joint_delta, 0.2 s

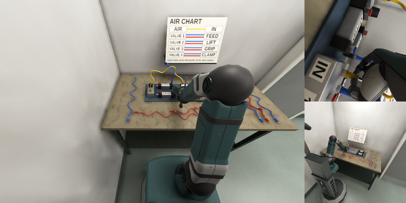R joints 3 20 127 -35 -72, 639 -62 926, 64 -61 -47, 70 72 1, 0, tips 17 36 105, 19 57 108, 6 45 63. Torso joints 523. Base. Head 0 49. Camera 18 172 1473, 66 0 -75, -1 -100 0

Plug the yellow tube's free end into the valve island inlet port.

R500499500501498500t502511494i502489493m500500500 E500500
